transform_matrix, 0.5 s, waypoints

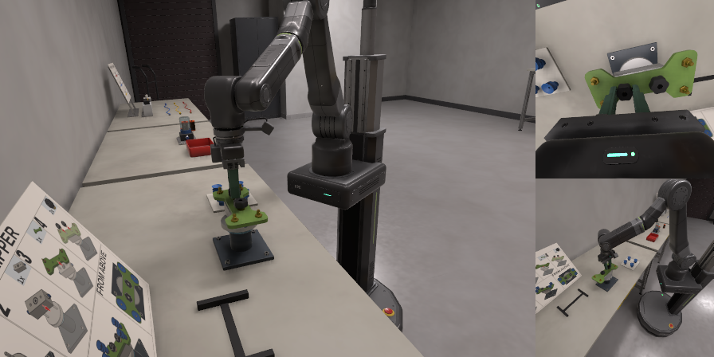R 598 69 1006, 0 0 -100, 60 80 0, 27. Base. Camera 1111 656 1323, -69 -64 -35, -67 74 -5
matrix: -0.800 0.600 -0.003 0.598 0.600 0.800 -0.002 0.069 0.001 -0.004 -1.000 1.006; gripper: 0.027
base: 0.000 0.000 0.000

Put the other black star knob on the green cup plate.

matrix: 0.144 0.990 -0.005 0.598 0.990 -0.144 0.002 0.070 0.001 -0.005 -1.000 1.006; gripper: 0.014
